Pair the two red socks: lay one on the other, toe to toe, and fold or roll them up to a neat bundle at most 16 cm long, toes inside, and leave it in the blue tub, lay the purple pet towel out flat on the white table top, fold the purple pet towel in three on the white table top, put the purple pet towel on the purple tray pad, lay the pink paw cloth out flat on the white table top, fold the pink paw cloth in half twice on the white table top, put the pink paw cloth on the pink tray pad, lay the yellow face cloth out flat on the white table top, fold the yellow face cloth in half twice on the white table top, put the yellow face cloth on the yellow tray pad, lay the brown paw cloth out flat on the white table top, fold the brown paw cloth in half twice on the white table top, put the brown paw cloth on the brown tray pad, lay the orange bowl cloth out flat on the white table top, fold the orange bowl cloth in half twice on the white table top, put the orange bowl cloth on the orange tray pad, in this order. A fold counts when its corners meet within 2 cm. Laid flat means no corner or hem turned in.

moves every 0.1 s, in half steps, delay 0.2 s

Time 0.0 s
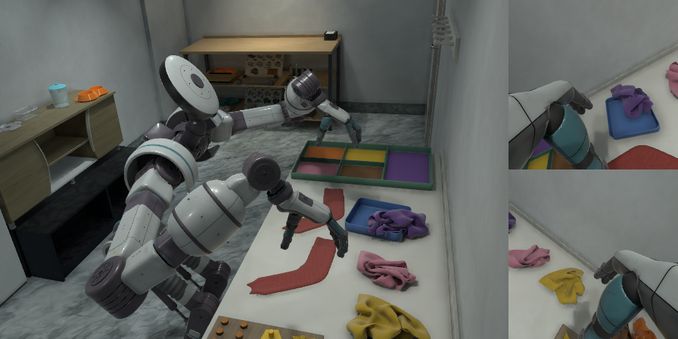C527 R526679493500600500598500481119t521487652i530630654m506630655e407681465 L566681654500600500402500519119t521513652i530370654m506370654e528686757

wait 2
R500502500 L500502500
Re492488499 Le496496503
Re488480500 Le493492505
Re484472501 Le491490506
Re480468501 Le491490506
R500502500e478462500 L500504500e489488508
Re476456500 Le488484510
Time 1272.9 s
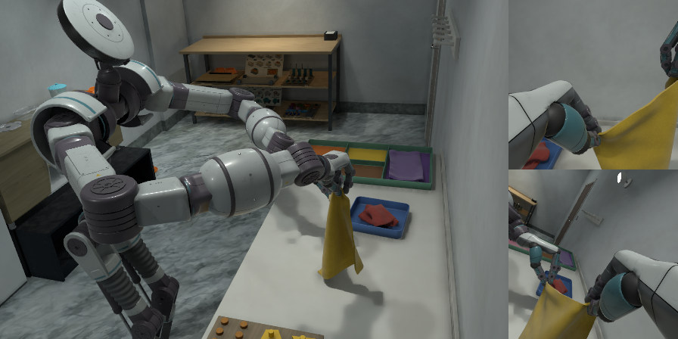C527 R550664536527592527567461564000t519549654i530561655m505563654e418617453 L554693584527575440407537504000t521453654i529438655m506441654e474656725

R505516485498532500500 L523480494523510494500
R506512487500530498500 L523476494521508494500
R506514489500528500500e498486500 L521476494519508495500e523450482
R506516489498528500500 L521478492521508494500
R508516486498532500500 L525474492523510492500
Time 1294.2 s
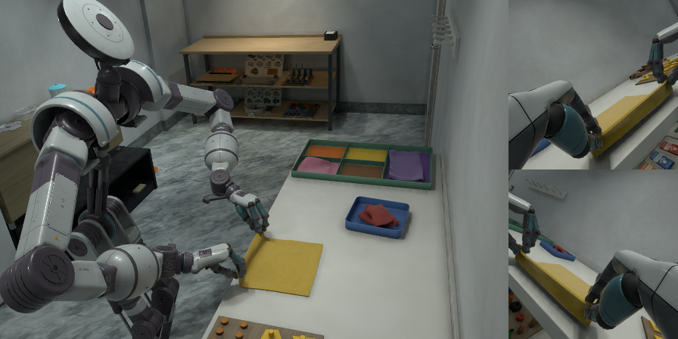C527 R473739546553583518583444510000t521542653i529562655m506561654e374654444 L490739604536583457435556552000t521457654i530439654m506438654e447666749

R539468489506500525500t501513497i500491497 L537470491506500525500t502484496
R537472490506500525500t501514496 L537472491508500525500t502483495i499509496m500502499
R536476488506500525500t501515495i499489496m501496498 L535476490508500525500t502483495i500511496m500503499e549440479
R534480488506500525500t501517495i499488496 L537482490508500525500t502483494i500512495
R537484490506500523500t502518494m501495498 L537484490508500525500t502482494i499513495
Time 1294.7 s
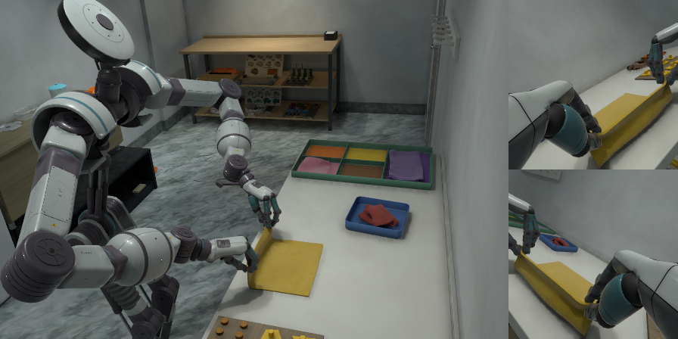C527 R481732543534591524593464506000t521543654i530562655m506560654e379644442 L499732602516591462425537555000t521455654i530437655m506438653e459653745

R535490492506500525500t502519494i499488495 L535488490508500525500t502481493m500504498
R535490492506500525500t502521494i499488495e545458502 L535488492508500525500t502480493i498514494
R535490490506500525500t502522493i499488495 L537490491508500525500t502479493
R535492490506500525500t502524492i499488495m500496497 L537492490508500525500t502478492i498515494e549428455
R537494490506500525500t502525492i498487495m500495497 L536494488508500525500t502478492m501504498
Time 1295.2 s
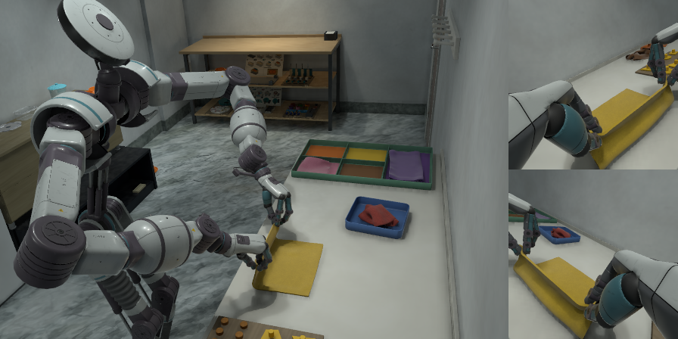C527 R490729541513595529599485505000t521541654i531560654m507559654e390634443 L507730600495595468419515557000t521455654i531438655m506439653e470638737

R536498488506500525500i498487494 L539498489508500525500t502477492i498516493
R538506487506500525500t503526491i498486494m500495497 L541506491508500525500t503476491i499516493m501505498
R542508487506500525500t503526491i499484493 L545506490508500525500t503475491i499517493e546430429
R545514488506500523500t503526491i499483493m501494497e565468525 L547512488508500523500t503474490i499518492m500506497e542444428
R546520486506500523500t503527490i498482492e557486525 L547520488508498523500i498518492e537466431
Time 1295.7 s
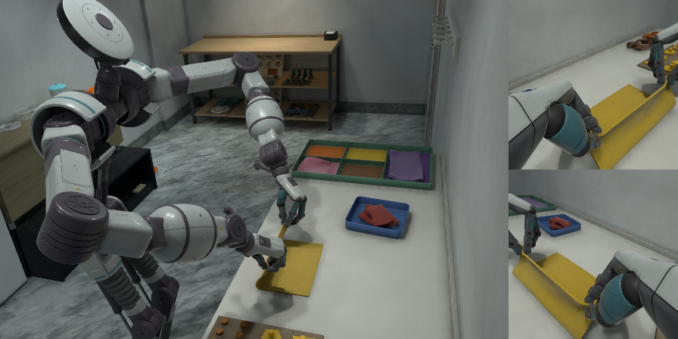C527 R499730538492593536600507505000t521543654i531562655m506558653e405622447 L516730597474593474418493557000t522455653i531438655m506439653e483620722

R544526486506500523500t503528490i493484493e551504526 L545526488508498521500t504472490i500519492e529498444
R546524486506500521500t503528489m500493496e545518523 L545524488506500521500t504472489i499520491m501506497e518532462
R539532489505500517500t504529489i496482492e534536520 L539530489505500519500t505471489e510558476
R533534490503500516500t503530488 L533532492505500515500t505470488i502521491m501507496
R527526491502500512500t504531488m501492496 L527526493504500510500
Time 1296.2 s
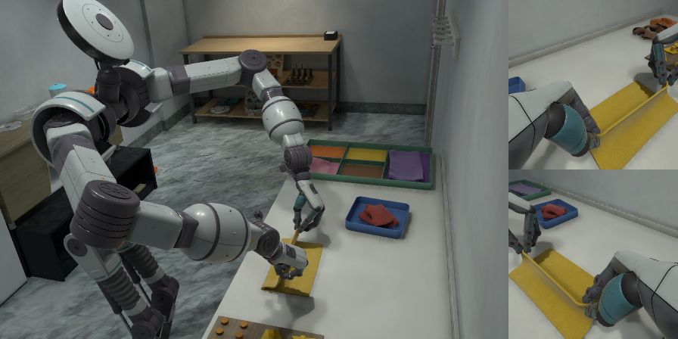C527 R510736535474587541596526506000t521544654i534560654m506558654e418624453 L527736594456588479421474556000t520454653i528438655m506439653e489622709

R519522493501500508500t505532487i498480491m501492496 L519522495501500508500t503475490i500518492m500505497
R510516496i500479490 L510516496t502480493i498514494m500504498
Rt505528489i500482492m500493496 Lt502484495i499511496m500502499
R500498500500500500500t503522492i499487494m500496497
Rt503516495i500489496m500497498 L498500502502500500500
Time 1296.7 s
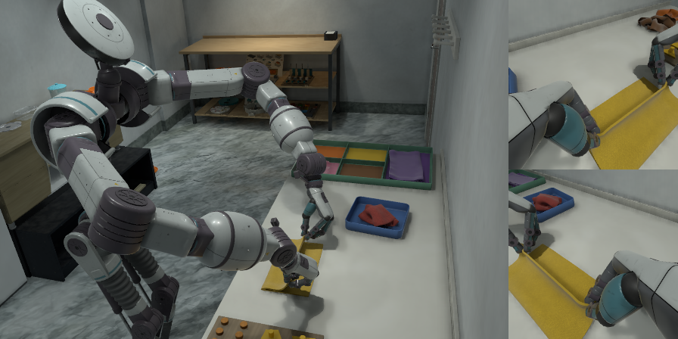C527 R514741534468585542595532507000t520545653i529561654m506558654e422629456 L532741592451585481423468556000t520454653i528437655m506440653e490630705

hold
hold
R506504499 L504504499500500502500
R510508498500500502500 L510508498
R515512495501500504500 L516514497501500504500
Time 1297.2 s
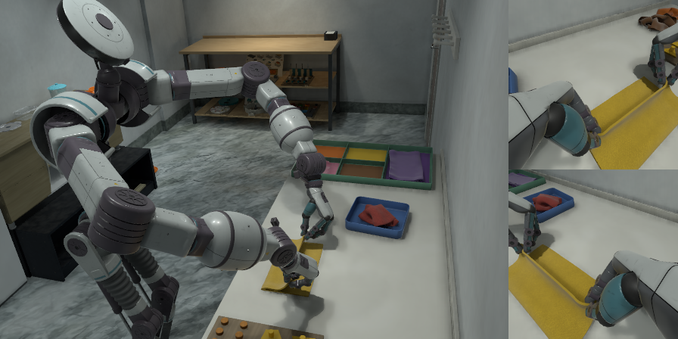C527 R514741534468585542594532507000t520544654i530562655m506559654e423629456 L532741593451585481423468556000t521454654i529437655m506439653e491630705

R519516495503500506500 L519518495501500506500
R519518493501500506500 L519518495501500506500
R517518495501500506500 L519518495501500506500
R514514498501500504500 L515514495
R510512496501502504500 L510510498501500504500
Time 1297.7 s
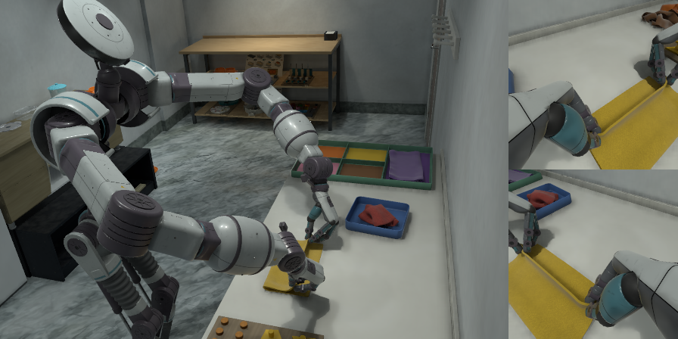C527 R519745533464583543593537507000t520544654i530562655m506559654e426633459 L536745592446583482425463555000t521454654i529437655m506439653e491636701

R506506497 L504504499
L502502500
hold
hold
Ri499489496 Lt502484495
Rt502513496i499494497m500500499 L500498500t502488496i501507497m500499500
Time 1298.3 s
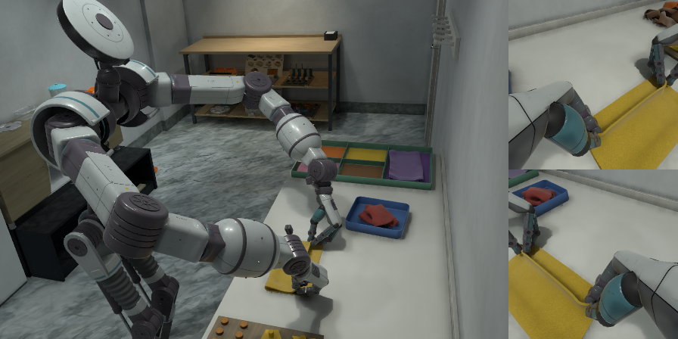C527 R520746532463582544592538506000t520544654i530562655m506559654e428635461 L537747591445582482426462555000t521454654i529437655m506439653e492638699

Rt502506498i500507501m500507500 Lt501495499i501494501m500494501
Rt501502500i500506500m500511501 Lt501500499i501493499m499490501
Rt502502499i500507499m500511501 Lt500502500i500492499m499491501
Ri501511499 Lm500493501
Rt502500500i501510499m500502500 Lm500498501
Rt501500500i500506500 Li499500500
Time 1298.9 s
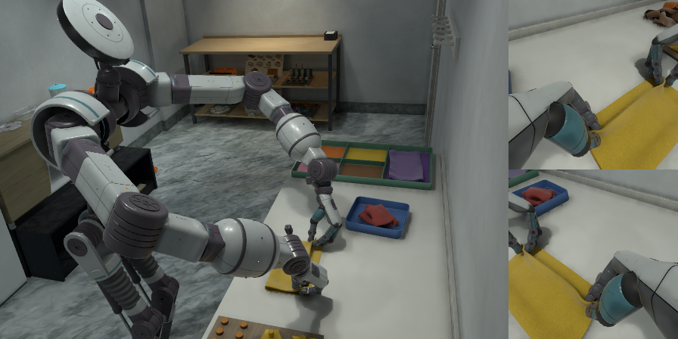C527 R520747532463582544592538506003t521545653i529567654m506570654e428635461 L537746591445582482426462555005t521454653i530429654m505430654e492638699

R500498500t500497500i500502500m500502500 Lt500502500i500499500m500498500
Ri500500501m500503500 L500498500t500503500i500498500
R502496500t500497500i500500501m500503500 L502496500t500501500i500499500
R504496499t500496500i500502500m500505500 L504494499t500504500i500497500m500495500
R504494499t500497500i500501500m500502500 L504494499t500502500i500499500m500498500
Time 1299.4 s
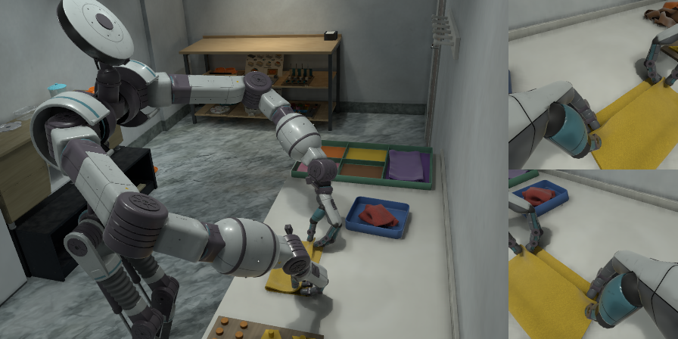C527 R520746532463582544592538506011t522543653i530575655m506573654e428635461 L537746591445582482426462555011t521457653i530426654m506427655e492638699

R506496499t500495500i500504500m500504500 L506496499t500505500i500495500m500496500
R508496497m500503500 L508498499m500497500
R510498496 L510500498
R510498496 L510500498
R513498494 L512498498
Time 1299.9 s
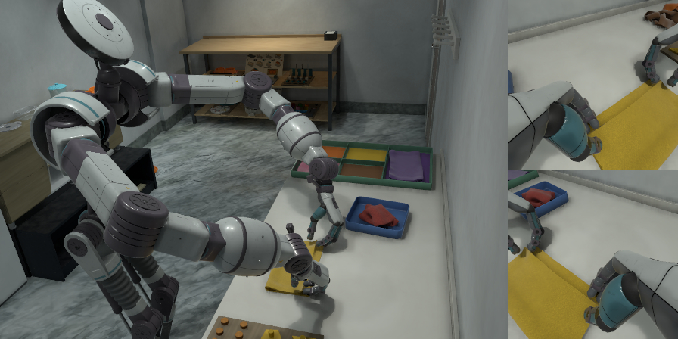C527 R521745532463582544592538506021t521537653i530579655m506579654e428635461 L539745591445582482426462555020t521462653i530422654m506422655e492638698

R515498493 L516496497
R517496493 L518496497e506494487
R517496493e509498506 L520496497
R519492491 L520492497
R521490490 L522490498
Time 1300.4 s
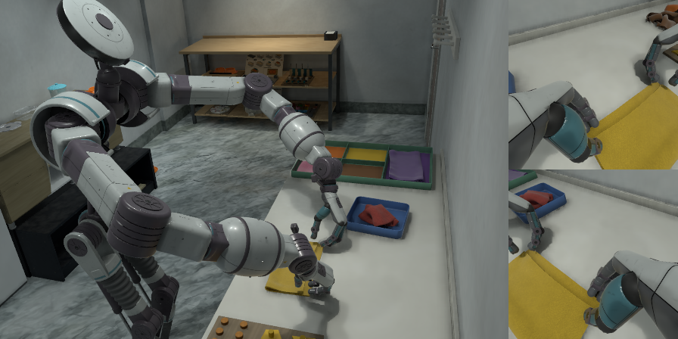C527 R525745531463582544592538507022t521537653i530579655m506579654e429636462 L542745591445582482426462555021t521463653i530421654m506421655e492638697

R518488489 L520488499
R518484489t500499500i500501500m500501500 L520484500t501502500i500499500m500499500
R514476487 L518476501
R508474488t500498500i500502500m500502500 L513474504m500499500
R505474491 L509474505t500501500i500498500m500498500
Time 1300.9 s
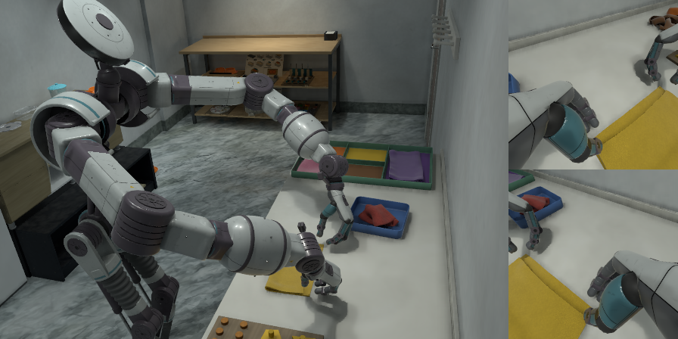C527 R530741527463582544592538507023t521536653i530580655m506580654e431635463 L548741590445582482426462555023t521464653i530421654m506420655e493638694

R501478496e499486496 L505476505t500501500
R502486498 L502486502i500499500m500499500
hold
R500500498 L500500500
hold
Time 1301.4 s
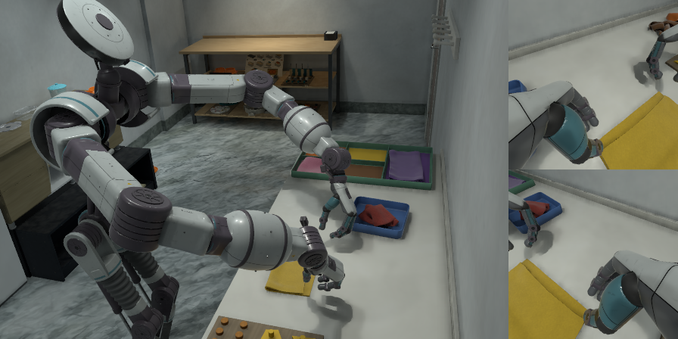C527 R531736526463582544592538506026t521535653i530581655m506581654e430632462 L550736591445582482426462555026t521465653i530419654m506419655e493635695

L500498500
hold
R496500503500500498500i500499500 L496500499501498496500
R491500508495500493500 L489500498503498491500
R484498515490502488500t500501500 L479498498501498484500t500499500m500501500
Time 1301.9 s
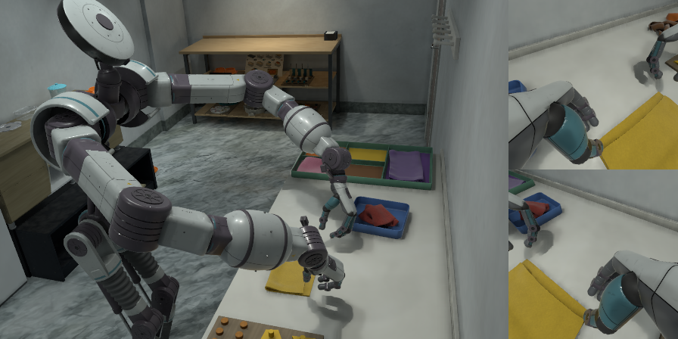C527 R531736526463582544592538506026t521535653i530581655m506581654e430632462 L550736591445582482426462555026t521465653i530419654m506419655e493635696

R477496520487504482500t501505499i500497499m500499500 L467498496502498477500t500495499i500502499m500502499
R470496524484504478500t500502500i500499500m500498500e488452488 L459498497503496473500t500498500i500501500m500502500
R466498524484502478500t500505499i500496499 L455500498503496473500t500498500m500501500e497446517
R464500525484502478500t500499500i500499500 L455500498501498473500t500502501i500498501e493466519
R464504527484502480500t500502500i500498500m500499500e477502484 L457504497502498475500t500499500i500501500m500501500
